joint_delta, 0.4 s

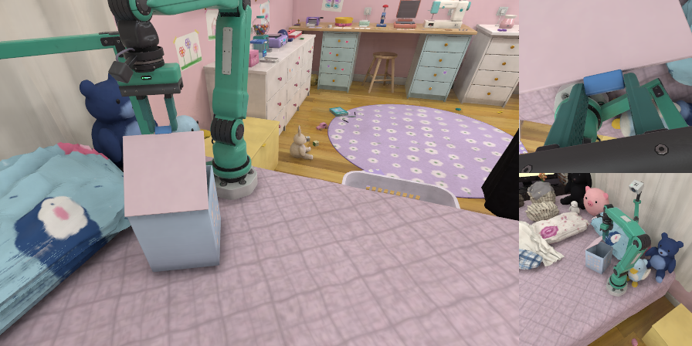R joints 49 -21 114 87 -31, 161 -185 343, 0 0 -100, -30 -95 0, 36. Camera 719 -189 583, -75 30 -59, 39 92 -3

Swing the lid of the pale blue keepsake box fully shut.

R579429688386421498
